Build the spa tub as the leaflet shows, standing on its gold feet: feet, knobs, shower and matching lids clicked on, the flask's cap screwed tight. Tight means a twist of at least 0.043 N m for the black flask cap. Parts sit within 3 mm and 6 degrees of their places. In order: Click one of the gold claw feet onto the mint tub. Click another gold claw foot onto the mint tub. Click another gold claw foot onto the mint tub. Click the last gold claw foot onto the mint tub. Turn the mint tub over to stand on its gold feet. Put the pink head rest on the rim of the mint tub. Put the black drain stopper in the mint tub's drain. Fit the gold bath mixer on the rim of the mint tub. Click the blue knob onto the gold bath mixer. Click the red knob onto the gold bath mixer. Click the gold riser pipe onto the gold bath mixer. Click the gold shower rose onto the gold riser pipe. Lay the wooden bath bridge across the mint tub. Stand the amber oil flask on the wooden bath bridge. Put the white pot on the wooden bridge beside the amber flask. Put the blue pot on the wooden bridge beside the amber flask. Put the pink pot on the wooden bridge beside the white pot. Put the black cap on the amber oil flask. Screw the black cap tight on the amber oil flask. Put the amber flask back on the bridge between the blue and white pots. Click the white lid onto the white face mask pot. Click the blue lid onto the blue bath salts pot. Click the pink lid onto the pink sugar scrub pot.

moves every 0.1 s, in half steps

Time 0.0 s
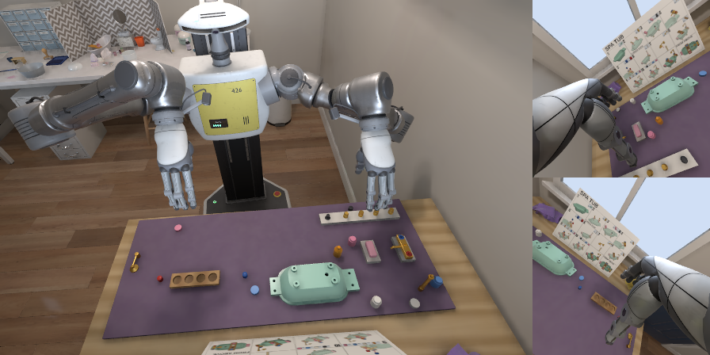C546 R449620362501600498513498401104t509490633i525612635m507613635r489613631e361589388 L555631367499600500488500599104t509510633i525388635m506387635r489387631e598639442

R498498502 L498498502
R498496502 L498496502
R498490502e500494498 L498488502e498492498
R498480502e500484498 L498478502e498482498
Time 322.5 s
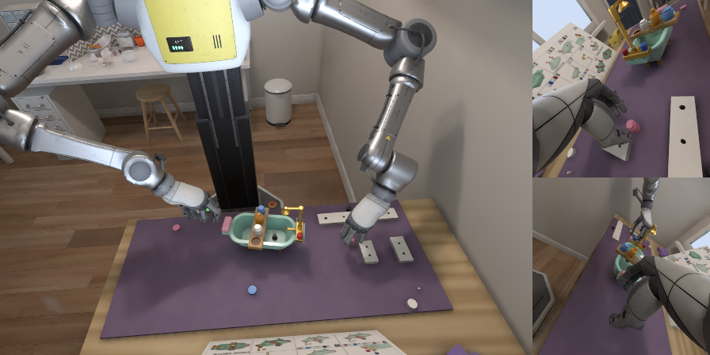C546 R442666373502600502599498487057t513514634i526587636m507587635r489544571e343568377 L555677361498600499573502568036t514475634i526423635m507423636r489457571e593576447

L496510504500500498500t499503500i500497500m500497500
L492524505
L494528504
L496524502t500502500
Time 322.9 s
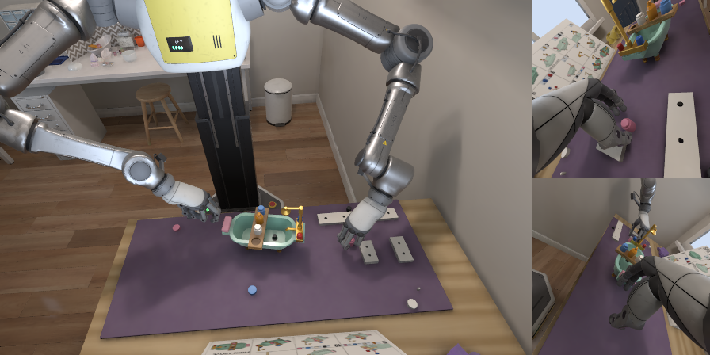C546 R442666373502600502599498487057t513514634i526587636m507587635r489544571e343568377 L554682361498600499573502568041t514478634i526421635m507420636r489457571e591579446

L496516502
L500510502
L498506502
L498502502
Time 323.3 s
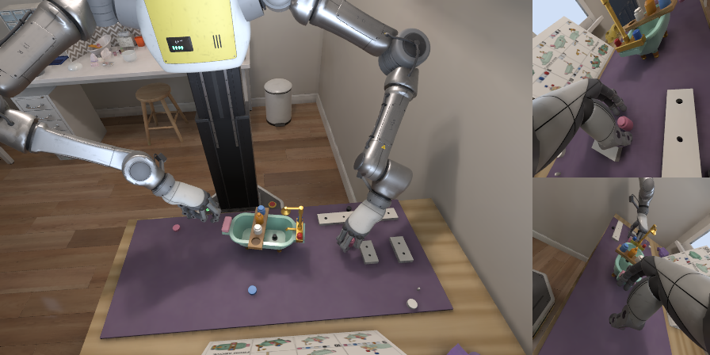C546 R442666373502600502599498487057t513514634i526587636m507587635r489544571e343568377 L554685362498600499573502568042t514479634i526420635m507420636r489457571e590582446

L498500502
hold
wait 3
Lt501496500i500503500m500504500
Lt501494500i500505500m500506500
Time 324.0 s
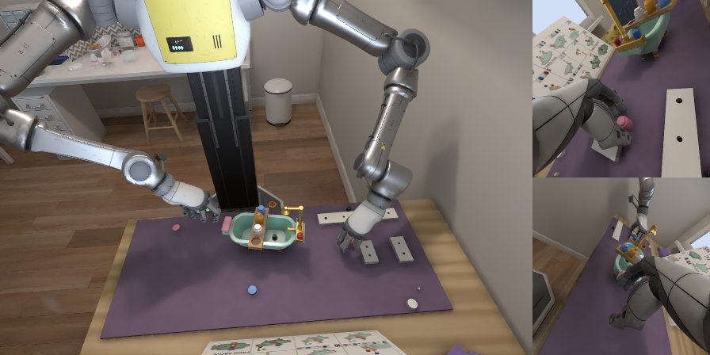C546 R442666373502600502599498487057t513514634i526587636m507587635r489544571e343568377 L554685362498600499573502568039t514477634i526422635m507422636r489457571e590582446

Lm500506500
Lt501495500i500505500m500506499
Lt501496500i500505500m500506499
Lt501496500i500505500m500506500
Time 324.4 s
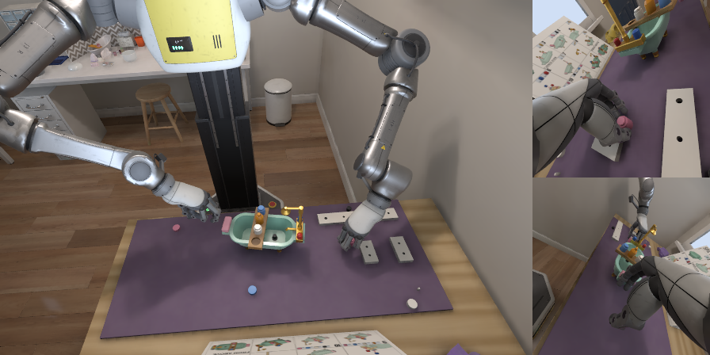C546 R442666373502600502599498487057t513514634i526587636m507587635r489544571e343568377 L554685362498600499573502568025t515471634i526429635m507430635r489457571e590582446

Lt501496500i500505500
Lt501496500i500505500m500505500
Lt501496500i500505500m500505500
Lt500501500i500505500m500501500
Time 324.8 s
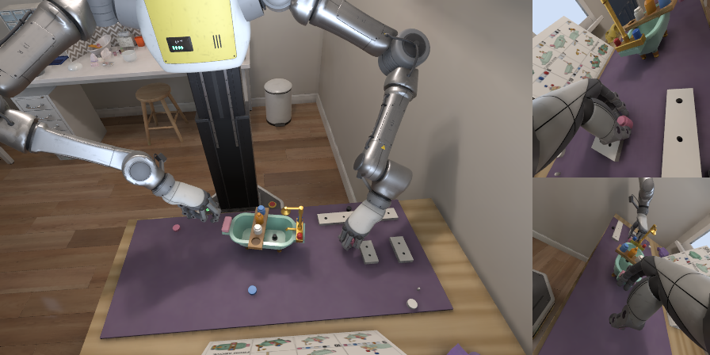C546 R442666373502600502599498487057t513514634i526587636m507587635r489544571e343568377 L554685361498600499573502568019t515468635i526434635m507433636r489457571e590582446

Li500505500
Lt501496499i499501500m500503499
Lt501489498i499501499m500505498r500500498
Lt501489498r500500497
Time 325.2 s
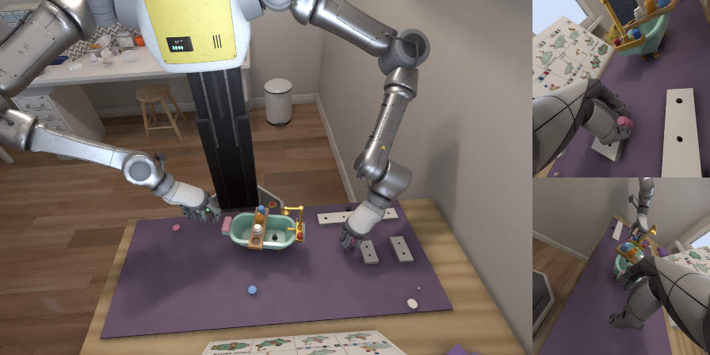C546 R442666373502600502599498487057t513514634i526587636m507587635r489544571e343568377 L554685362498600499573502568017t515468634i526435636m507434636r489457570e590582446

Lt501490498i499503499m499505498r500500497
L498494502t501491498i499504499r500500497
L498488502t501491498r500500497
L498480502t501491498m500506498r500500497
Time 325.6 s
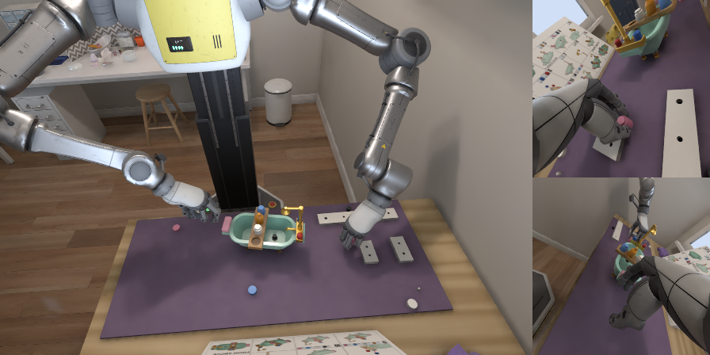C546 R442666373502600502599498487057t513514634i526587636m507587635r489544571e343568377 L554684362498600499573502569017t516467635i525435636m506434636r489456566e590581446

L496470502e508480497
L496458502t501491498r500499497e512470497
L496442502500502500500
L492426501500504500500t500491498r500499497
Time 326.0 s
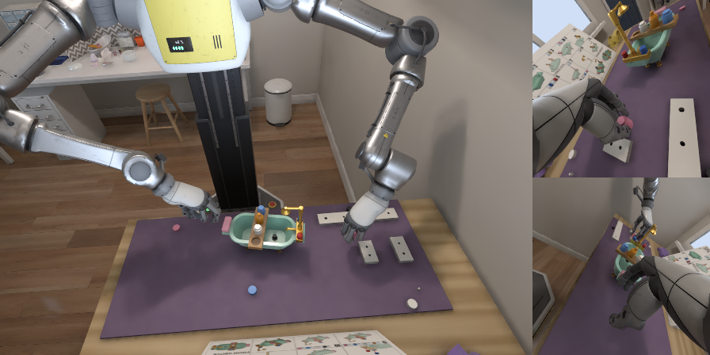C546 R442667373502600502599498487057t513514634i526587636m507587635r489544571e343568377 L554676361499600499573502568017t516468635i525435636m507434636r489456563e593575447

L482410501500508500500t500490498r500499498
L470402500500510500500t500489497m500506497
L458398497500510500500t500488496i499505498m500507497r500499499
L444402494502508500500t500487496r500499499
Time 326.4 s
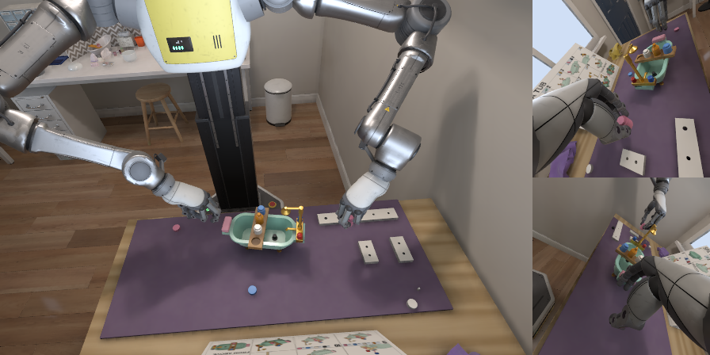C546 R442666373502600502599498487057t513514634i526587636m507587635r489544571e343568377 L547653361499600499578502563017t516467634i525435635m507434636r489454561e597563448

L431406490502510502500t500487496
L420420492502510502500t500488497
L410430491500510500500t500488497
L403440488500510500500t500488497
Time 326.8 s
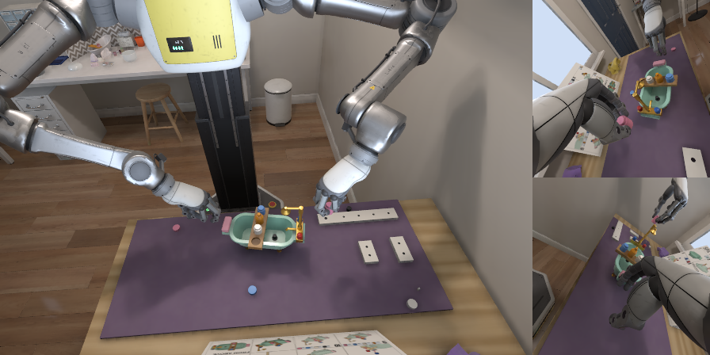C546 R442666373502600502599498487057t513514634i526587636m507587635r489544571e343568377 L530637358499600499582501557017t516467634i525435635m507434636r489454561e597559444

L397450488500510502500t500488497
L393464485500510502500t500488497
L389476485500510500500t500488497
L387494485500512500500t500488497
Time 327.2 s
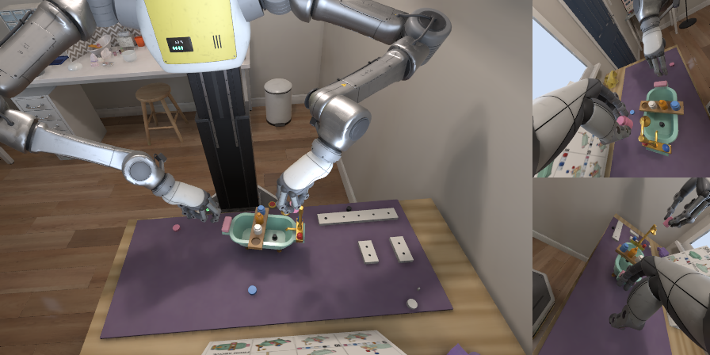C546 R442666373502600502599498487057t513514634i526587636m507587635r489544571e343568377 L507630355499600500586501551017t516467634i525435635m507434636r489454561e591566432

L391514487500512502500t500488497e448552428
L400538490500512502500t500488497e443560437
L414562491498512500500t500488497e442568451
L438580495498510500500t499488497
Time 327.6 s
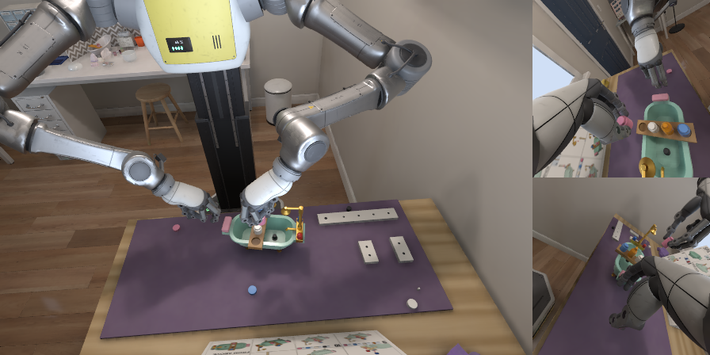C546 R442667373502600502599498487057t513514634i526587636m507587635r489544571e343568377 L487641352499600500590501543017t516467634i525435635m507434636r489454561e579579418

L464586499498508502500t499488497
L486578503498506502500t499488497
L496562504t499488497
L500544502t499488497
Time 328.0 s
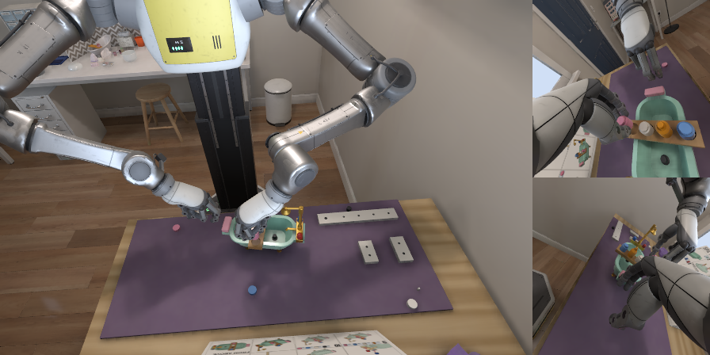C546 R442666373502600502599498487057t513514634i526587636m507587635r489544571e343568377 L483656352498600500592502539017t516467634i525435635m507434636r489454561e573589417

L502530502t499489497i500503499
L502518502t499491498m500506498
L500508502t499491498
L498502502t499491498
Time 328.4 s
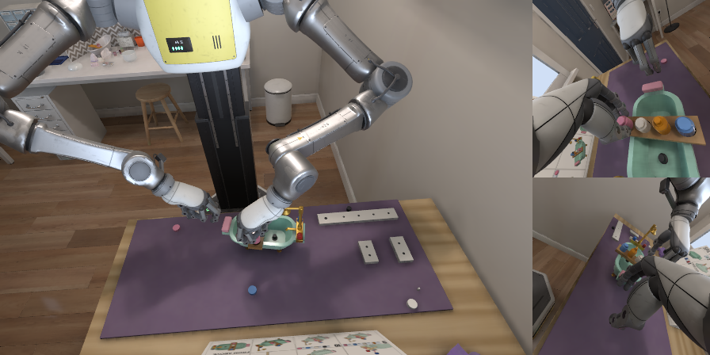C546 R442666373502600502599498487057t513514634i526587636m507587635r489544571e343568377 L484660352498600500592502540017t515468635i526435635m507434636r489454561e572591418

Lt499491498i499502500
L500498502500500498500t499491498
Lt499491497
Lt499491498i500503499
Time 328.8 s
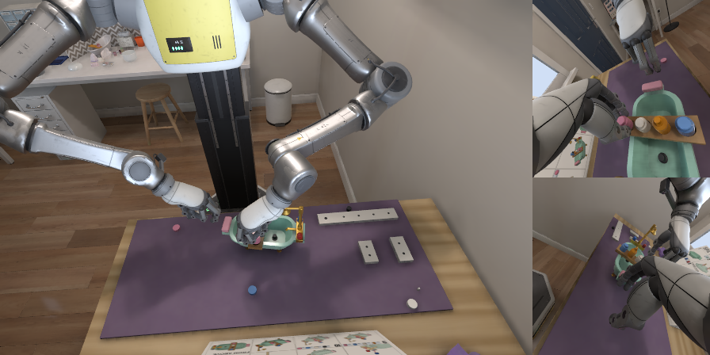C546 R442666373502600502599498487057t513514634i526587636m507587635r489544571e343568377 L484660352499600500592501540017t516468634i526435636m507434636r489454561e572591418

Lt499490497
Lt499490498
Lt499490497
Lt499490497
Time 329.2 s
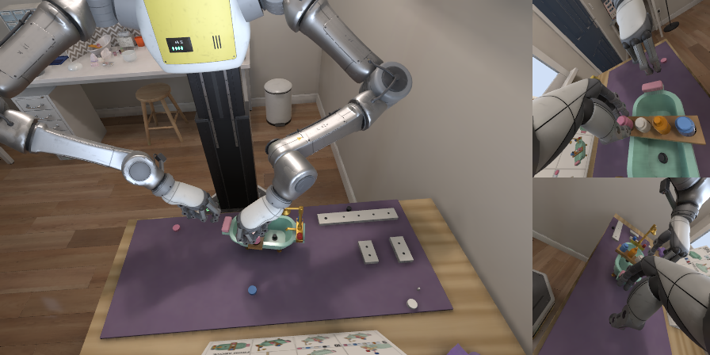C546 R442666373502600502599498487057t513514634i526587636m507587635r489544571e343568377 L484660352499600500592501539017t516468634i526435635m507434636r489454561e572591418

L498500504t499490497i499503499m499507497
L498502504500500502500t499490497
L498504504t499489497
L500504502t499489497i499504499
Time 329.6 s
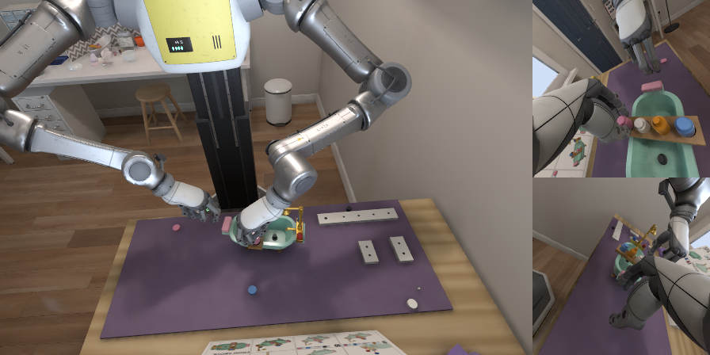C546 R442666373502600502599498487057t513514634i526587636m507587635r489544571e343568377 L483661352498600500592502539017t516467634i526435635m506434636r489454561e572592418

L498504502t498489497
Lt498489497
L500500502t498488497m500507497
Lt498488497
L502500502t498488497
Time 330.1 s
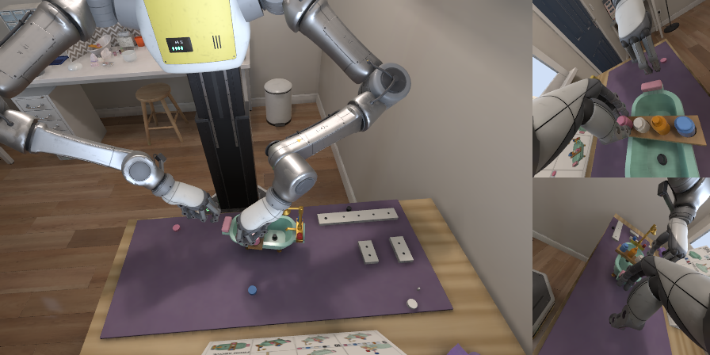C546 R442666373502600502599498487057t513514634i526587636m507587635r489544571e343568377 L483661352498600500592502539017t516467634i526435635m507434636r489454561e571592418

L500500504t498488497
Lt498489497
L496500502t498489497
Lt498489497
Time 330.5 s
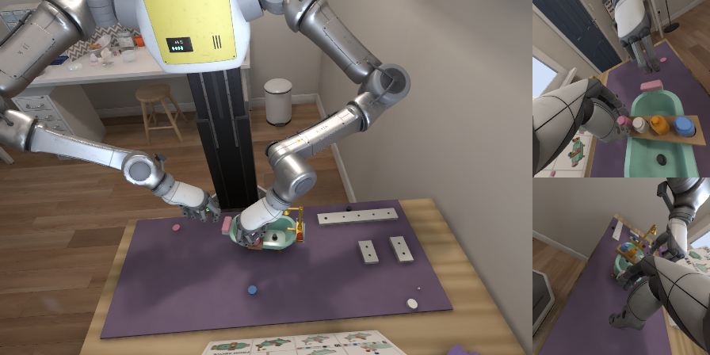C546 R442666373502600502599498487057t513514634i526587636m507587635r489544571e343568377 L483662352498600500592502539017t516467634i526435635m507434636r489454561e571592418

L500500502t498488497
Lt498488497
Lt498489497
Lt498489497
Lt498489497
Lt498489497
Lt498489497
Lt497489497
L500498502t497489497
Lt497489497
Lt497489497
Lt497489497
Lt497489497
L500500502t497489497
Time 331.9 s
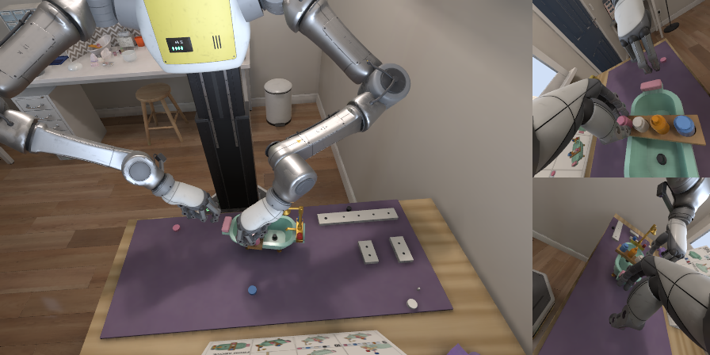C546 R442666373502600502599498487057t513514634i526587636m507587635r489544571e343568377 L483662352498600500592502540017t516467634i526435635m507434636r489454561e571592418

L500502502t497489497
L500502502t497489497
L500502502t497489497
L500502504t497489497
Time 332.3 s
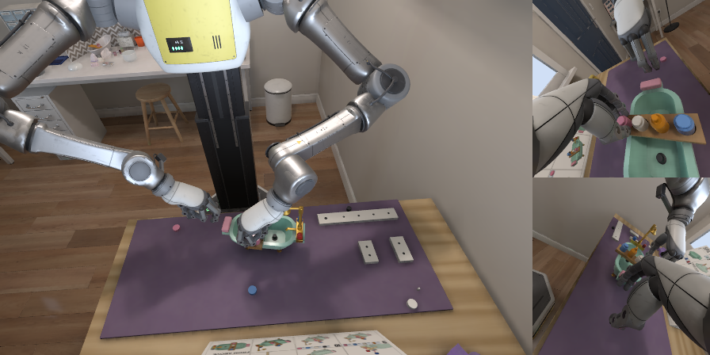C546 R442666373502600502599498487057t513514634i526587636m507587635r489544571e343568377 L483663352498600500592502539017t516467634i526435635m507434636r489454561e571593418

Lt497489497
L498500502t497489497
Lt497488497
Lt497488497
Lt497488497
Lt496488497
Lt497491498i500503499m500506498
Lt499497499i500501499m500502499
L500498502t500501500i500499500m500499500
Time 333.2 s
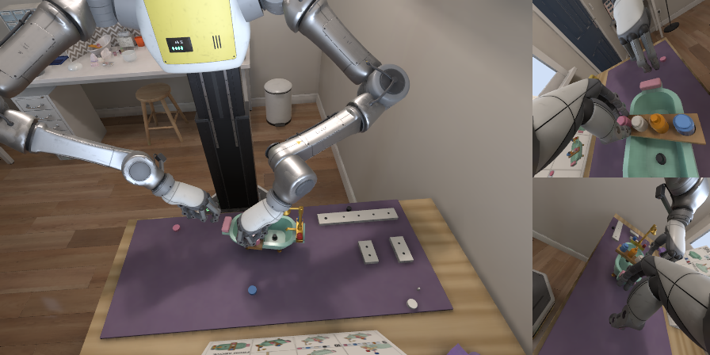C546 R442666373502600502599498487057t513514634i526587636m507587635r489544571e343568377 L483663352498600500592502540017t515468635i526435635m507434636r489454561e571593418

hold
Li500499500m500499500
Lt500501500i500499500m500499500
Lt500503500i500497500m500497500
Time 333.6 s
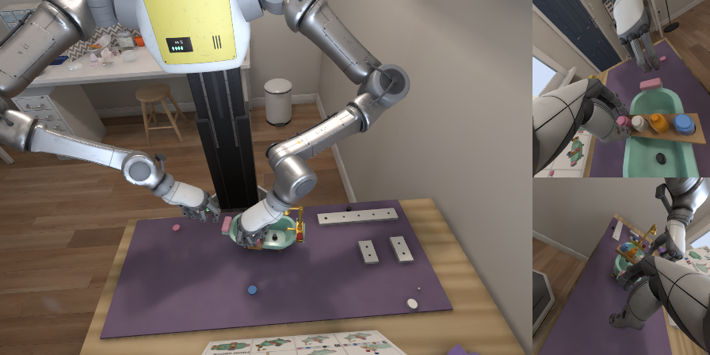C546 R442666373502600502599498487057t513514634i526587636m507587635r489544571e343568377 L483663352498600500592502539020t515469635i526434635m507432636r489454561e571593418

Lt499507499i500492500m500492499r500501503
Lt499507499i500490500m500491499r500501506
Lt499504500m500494500r500501506
Lt500501500r500501506
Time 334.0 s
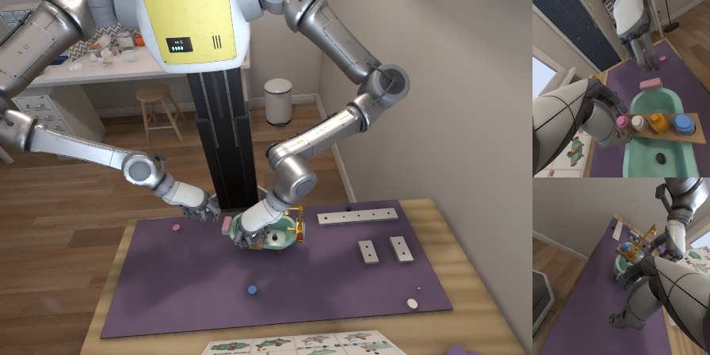C546 R442666373502600502599498487057t513514634i526587636m507587635r489544571e343568377 L483663352498600500592502540036t514476634i526424635m507424635r489455566e571593418

Lt500499500r500501505
Lr500501504
hold
hold
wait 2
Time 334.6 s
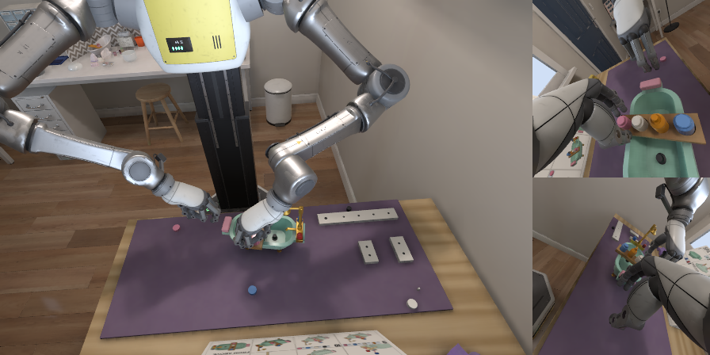C546 R442666373502600502599498487057t513514634i526587636m507587635r489544571e343568377 L483663352498600500592502540036t514475634i526423635m507423636r489456571e571593418

L498488502
L498474502
L500456502
L502440504
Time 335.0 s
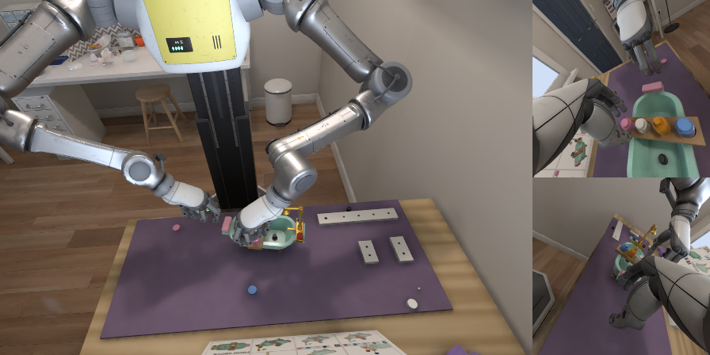C546 R442667373502600502599498487057t513514634i526587636m507587635r489544571e343568377 L483658352498600500592502540036t514475634i526423635m507423636r489456571e572590418

L506420506500504500500
L513410509500510500500
L532412521500514500500
L554422532502514500500
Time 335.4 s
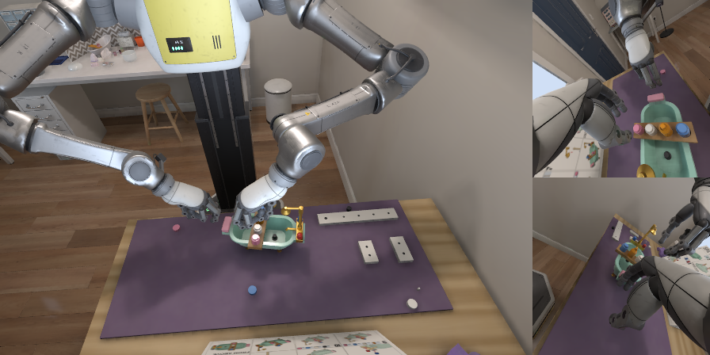C546 R442667373502600502599498487057t513514634i526587636m507587635r489544571e343568377 L487641354498600499594502534036t514475634i526423635m507423636r489456571e579578418

L573436542502514500500
L582454549502514500500
L590472551502514500500
L592486553502514500500
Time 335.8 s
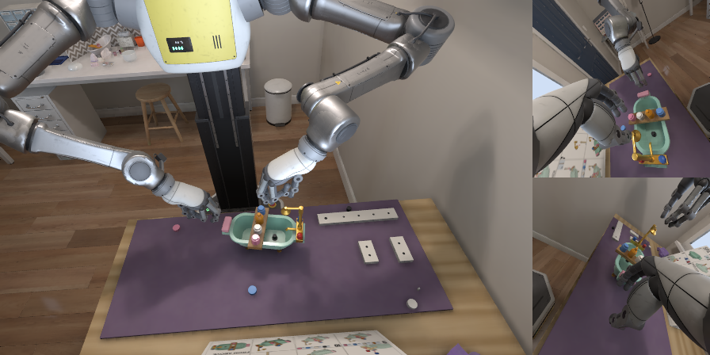C546 R442666373502600502599498487057t513514634i526587636m507587635r489544571e343568377 L504630363498600499597502524036t514475634i526423635m507423636r489456571e591562429

L590498553502514500500
L590508553502514500500
L590518551502512500500
L590526551502512500500
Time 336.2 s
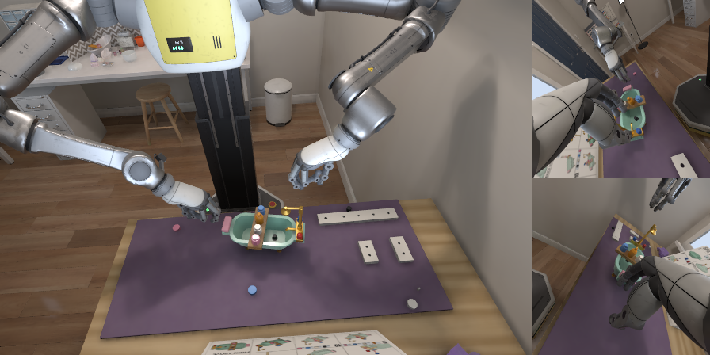C546 R442666373502600502599498487057t513514634i526587636m507587635r489544571e343568377 L524632375497600499599503515036t514475634i526423635m507423636r489456571e598551443

L588534551502512500500
L586542549502514500500
L583550547502514498500
L577558544502512498500e503504516
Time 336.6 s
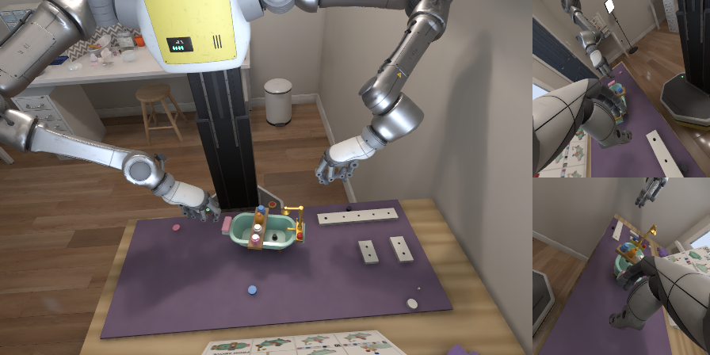C546 R442666373502600502599498487057t513514634i526587636m507587635r489544571e343568377 L542641385496600500600504505036t514475634i526423635m507423636r489456571e600548452

L571568542500512498500
L563574537500512498500
L551584534502512500500
L542588527500514500500
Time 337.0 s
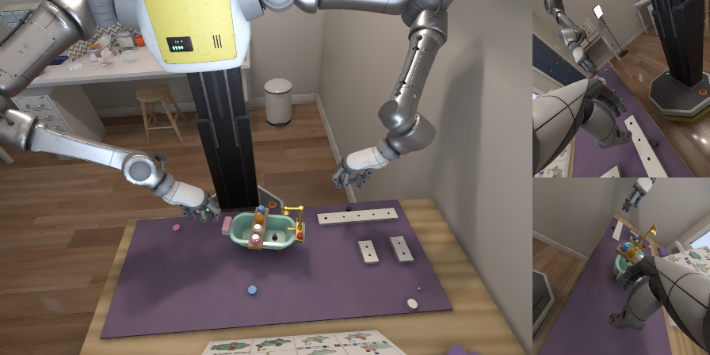C546 R442666373502600502599498487057t513514634i526587636m507587635r489544571e343568377 L556657393496600501600504496036t514475634i526423635m507423636r489456571e600554454

L527588518500512498500
L513582509500510496500
L504566504500506498500
L500546502
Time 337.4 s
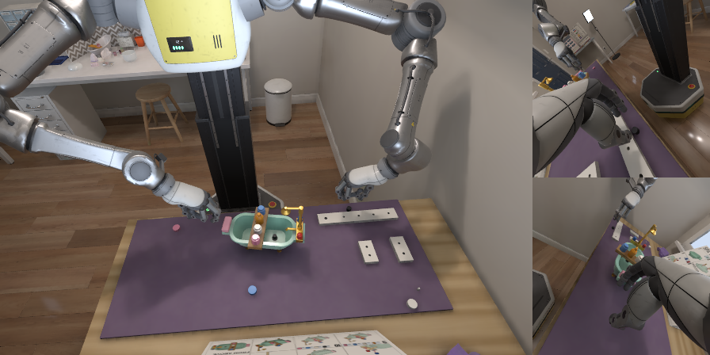C546 R442666373502600502599498487057t513514634i526587636m507587635r489544571e343568377 L561675395496600501599504488036t514475634i526423635m507423636r489456571e597568452

L498530502e491522487
L498518502
L498508500
L498504502
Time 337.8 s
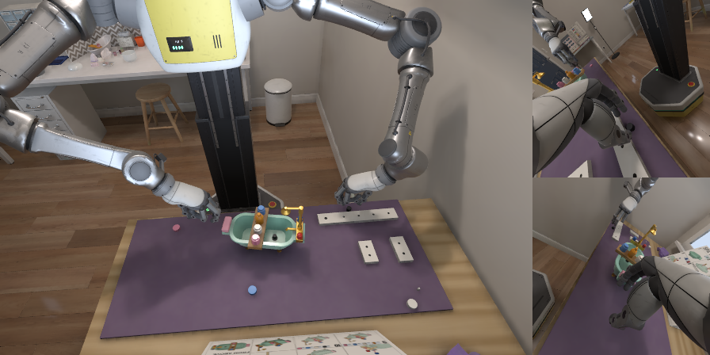C546 R442666373502600502599498487057t513514634i526587636m507587635r489544571e343568377 L561680395496600501599504488036t514475634i526423635m507423636r489456571e595571451

hold
L498498502
hold
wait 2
L496512502t500499500i500502500m500501500
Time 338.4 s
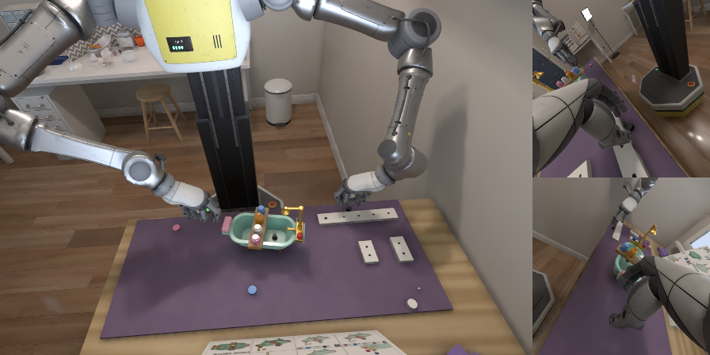C546 R442666373502600502599498487057t513514634i526587636m507587635r489544571e343568377 L561680395496600501599504489036t514475634i526423635m507423636r489456571e595571451

L494524500500500498500t500498500m500502500
L496526502t500493499i499503499m500504499r500500498
L498520502t500500501i500501500m500501500r500501500
L498516502t500501500r500500501
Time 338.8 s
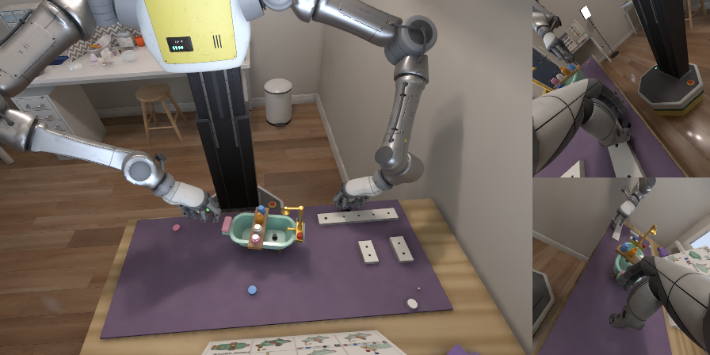C546 R442666373502600502599498487057t513514634i526587636m507587635r489544571e343568377 L560686395497600501599503489029t515471634i525426635m507426635r489457570e593576450

L498510502r500500501
L498504502t500501500i500499500m500499500
L498502502
hold
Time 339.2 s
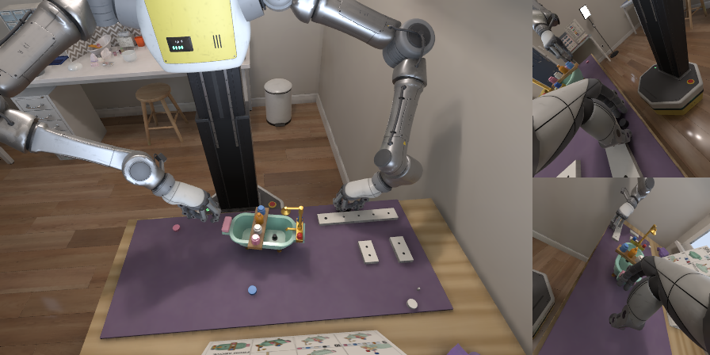C546 R442666373502600502599498487057t513514634i526587636m507587635r489544571e343568377 L560688395497600501599503489033t515474634i526425635m507425635r489457571e593577449

hold
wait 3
Lt501496500i500503500m500504500
Lt501495500i500505500m500505500
Lm500505500
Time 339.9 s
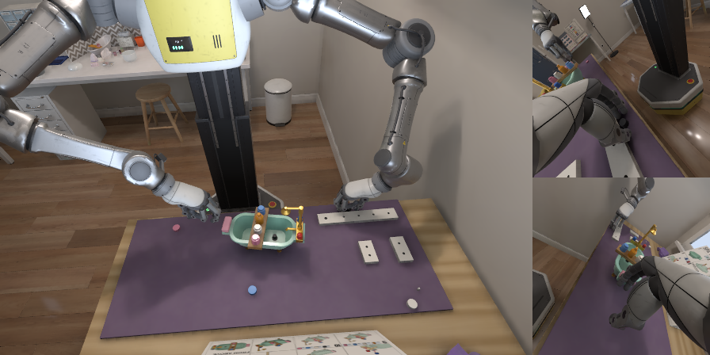C546 R442666373502600502599498487057t513514634i526587636m507587635r489544571e343568377 L561688395497600501599503489028t515472634i526428635m507429635r489457571e593577449

Lt501495500i500505500m500505500
Lt501495500i500505500m500505500
Lt501494500i500505500m500505500
Lt501493500i500505500m500505500
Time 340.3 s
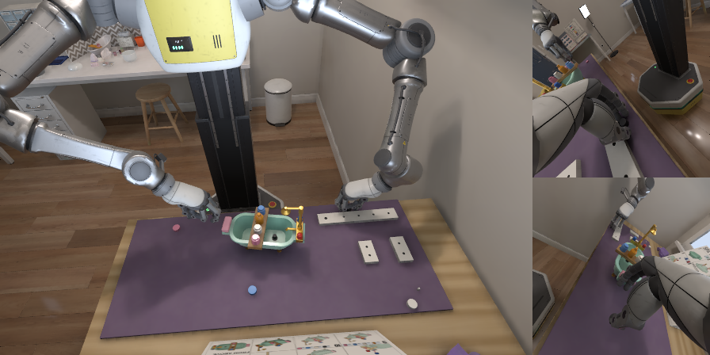C546 R442666373502600502599498487057t513514634i526587636m507587635r489544571e343568377 L561688395498600501599503489019t515469635i526434635m507435635r489457571e593577449

L498500502t501493500i500505500m500505500
Lt501492499i500505500m500505500
Lt502491499i500505500m500505500
Lt501491499i500505500m500506500
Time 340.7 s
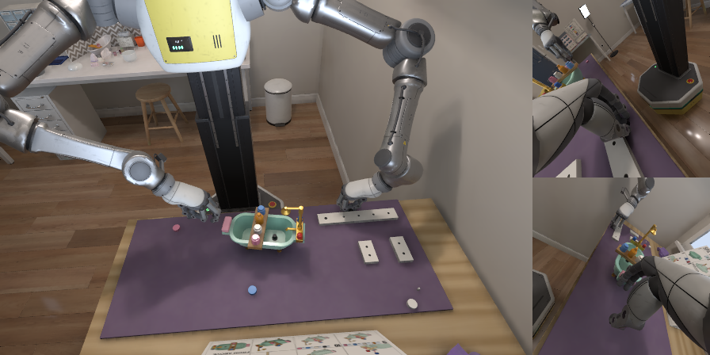C546 R442666373502600502599498487057t513514634i526587636m507587635r489544571e343568377 L561687395498600501599503489010t516465635i526439636m507440636r489457571e593577449

Lt501497499i500506500m500500499
Lt501493498i499502499m500503498
Lt501488496i498503498m499505497r500500497
Lt502485496i498503498
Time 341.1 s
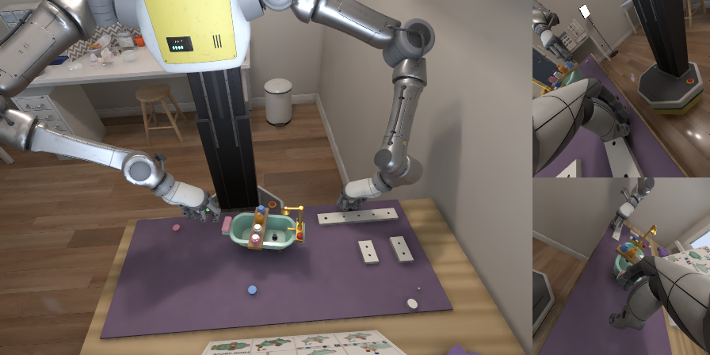C546 R442666373502600502599498487057t513514634i526587636m507587635r489544571e343568377 L561688395497600501599503488008t516465635i526440636m507440635r489456570e593577449

Lt502486496i499504498r500500497
Lt501487496r500500497
L496496502t501488497i499505498r500500497
L496490502t501488496m500506497r500500497
